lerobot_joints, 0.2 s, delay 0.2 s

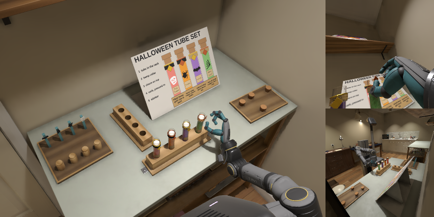R joints 121 67 58 122 99 68 -128, 389 -295 158, 94 33 9, 18 -70 70, 13, tips 15 21 90, 14 57 91, 5 36 63. Torso joints 503. Base. Camera -69 240 960, 55 -39 -74, -58 -82 0
{"j1.pos": 120.5, "j2.pos": 66.6, "j3.pos": 57.6, "j4.pos": 122.3, "j5.pos": 98.6, "j6.pos": 68.1, "j7.pos": -128.2, "grip.pos": 16, "thumb_x.pos": 14.6, "thumb_y.pos": 21.2, "thumb_z.pos": 90.2, "index_x.pos": 14.4, "index_y.pos": 56.9, "index_z.pos": 91.2, "middle_x.pos": 5.3, "middle_y.pos": 36.3, "middle_z.pos": 62.6, "t1.pos": 503.0, "forward.pos": 0.0, "left.pos": 0.0, "turn_left.pos": 0.0}

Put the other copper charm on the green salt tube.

{"j1.pos": 119.5, "j2.pos": 66.9, "j3.pos": 58.0, "j4.pos": 122.2, "j5.pos": 99.7, "j6.pos": 67.7, "j7.pos": -129.2, "grip.pos": 16, "thumb_x.pos": 14.7, "thumb_y.pos": 21.1, "thumb_z.pos": 90.1, "index_x.pos": 14.4, "index_y.pos": 56.9, "index_z.pos": 91.2, "middle_x.pos": 5.2, "middle_y.pos": 36.3, "middle_z.pos": 62.7, "t1.pos": 503.0, "forward.pos": 0.0, "left.pos": 0.1, "turn_left.pos": 0.0}
